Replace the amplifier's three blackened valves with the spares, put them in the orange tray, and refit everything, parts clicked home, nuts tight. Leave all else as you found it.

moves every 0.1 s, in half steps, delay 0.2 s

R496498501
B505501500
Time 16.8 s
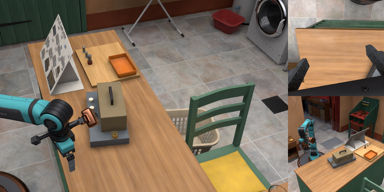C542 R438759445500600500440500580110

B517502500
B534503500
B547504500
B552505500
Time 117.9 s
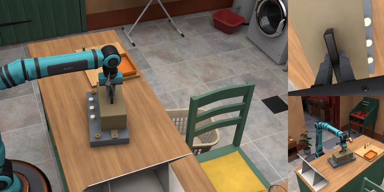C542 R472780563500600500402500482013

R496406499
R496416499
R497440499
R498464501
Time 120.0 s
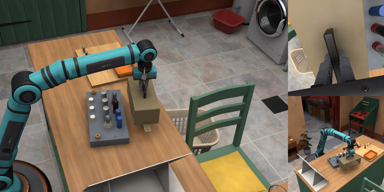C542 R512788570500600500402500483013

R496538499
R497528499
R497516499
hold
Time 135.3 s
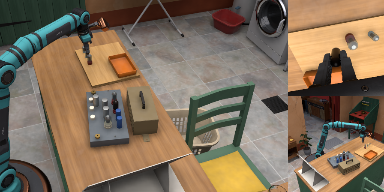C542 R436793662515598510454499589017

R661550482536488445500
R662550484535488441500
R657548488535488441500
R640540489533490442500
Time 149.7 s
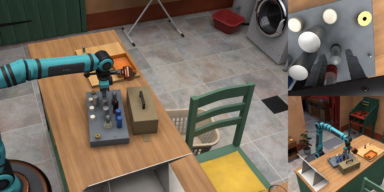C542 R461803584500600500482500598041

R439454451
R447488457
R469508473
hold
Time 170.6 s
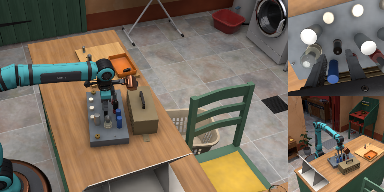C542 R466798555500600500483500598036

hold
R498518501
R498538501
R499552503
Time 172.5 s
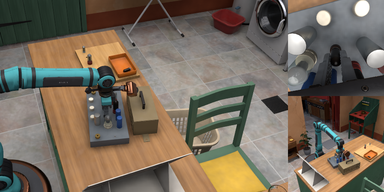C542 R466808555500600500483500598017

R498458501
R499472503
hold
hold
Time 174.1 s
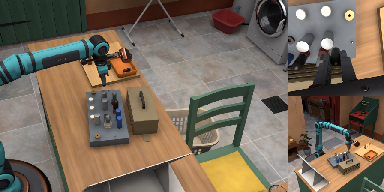C542 R459788600510599505468499595017

R473518666508484487500
R474520668506484487500
R474518668506486487500
R475520665504486488500
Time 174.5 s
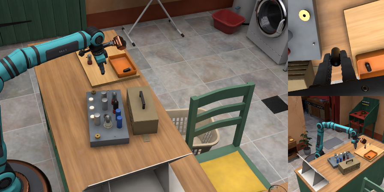C542 R456791625516598509460499592017

R478520656504486488500
R484516631505488490500
R491510596504490492500
R496504556
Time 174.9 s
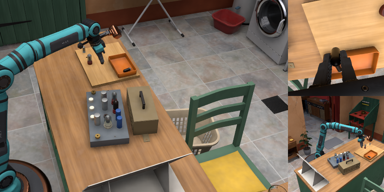C542 R452795651522597511453500588017

hold
hold
hold
hold
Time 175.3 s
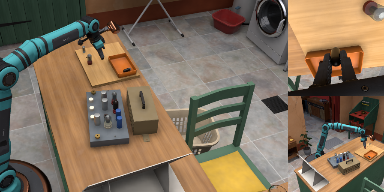C542 R452796659524596513451500587017

hold
hold
R501498496
R502498495
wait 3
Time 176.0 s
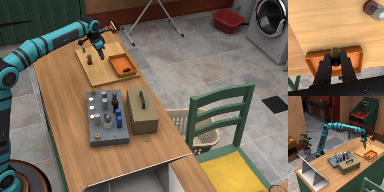C542 R452796659524596513451500587017

R521506505509498488500
R544518512516496478500
R576532522525492464500
R594542527531490455500
R602544530535490448500
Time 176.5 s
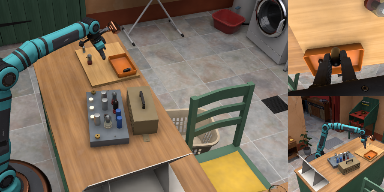C542 R456798660530593518450500586017

R598540532536490445500
R586536529533490448500
R574534525528492454500
R558542520519494470500
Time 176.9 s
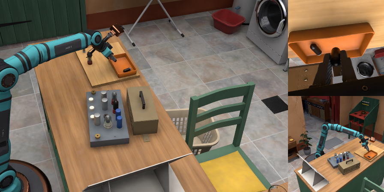C542 R473805666554576537445499583017

R541550515
R523546507
R511532500
R503516497
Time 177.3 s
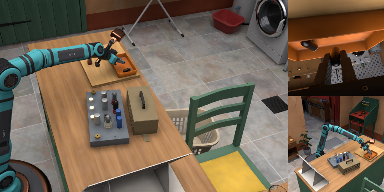C542 R483813669564562546442500581017

hold
hold
hold
R499498496500500500514
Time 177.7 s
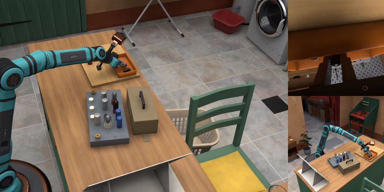C542 R484816669564562546442500581017

R499498496500500500513
hold
hold
hold
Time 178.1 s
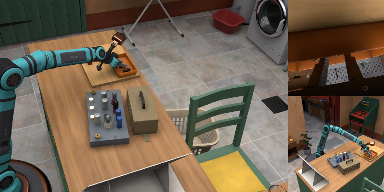C542 R484816669564562546442500581030

hold
R491476503
R477458512499502503500
R443450530493504515500
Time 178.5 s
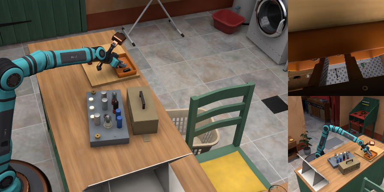C542 R483815669564562546442500581030

R409458549485506531505
R379474565478508546500
R363486575473508552500
R353494577472510554500
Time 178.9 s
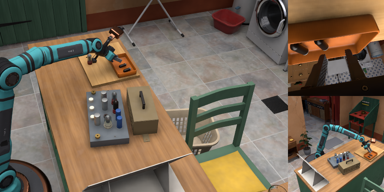C542 R469809678553576537446497584035

R349494576472510552500
R348494574470512553500
R350492573469512551500
R356492573469512551500
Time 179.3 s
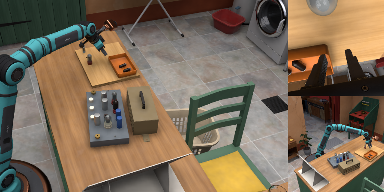C542 R447808689533592523451496587035

R366492570472512546500
R391494557475510538500
R421498540480508528500
R455498522489504517500
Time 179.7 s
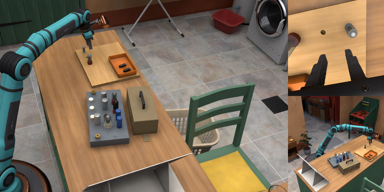C542 R424808702508600505458498591035

R479498507495502510500
hold
hold
R499496498500500500500
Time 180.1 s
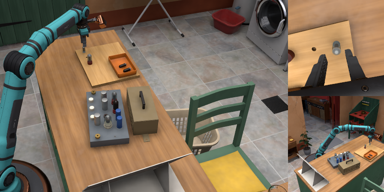C542 R418808705500600500460500592035

hold
R500508500
R500528500
R498546501
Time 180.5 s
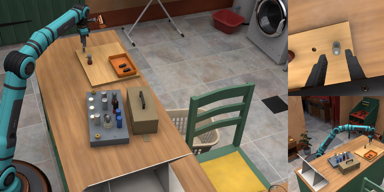C542 R418808705500600500460500592035

R498556501
R498546501
R497526499
R499508498
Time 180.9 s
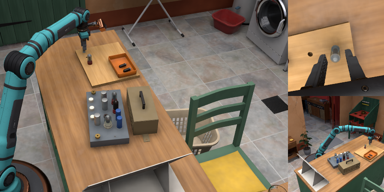C542 R418817706500600500460500592035

hold
hold
R501498496
R502496493500500500474
hold
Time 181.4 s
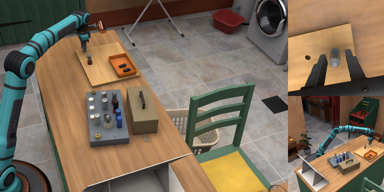C542 R418818706500600500460500592033

hold
hold
R499494498
R499482496
R499468496
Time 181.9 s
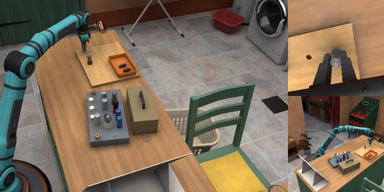C542 R418818705500600500460500592017

R499452498
R500446500
R500458500
hold
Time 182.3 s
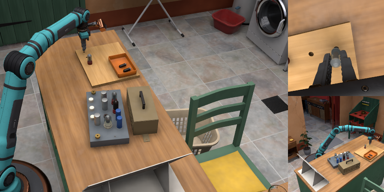C542 R418811705500600500460500592017

hold
hold
R501474491
R505450479
R514432442502502499500
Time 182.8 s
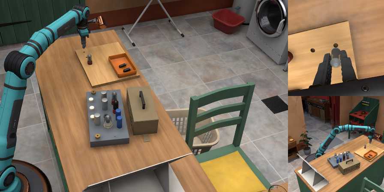C542 R418809705500600500460500592017

R522432405502504499500
R534446374500506500500
R542460358500508500500
R548474352
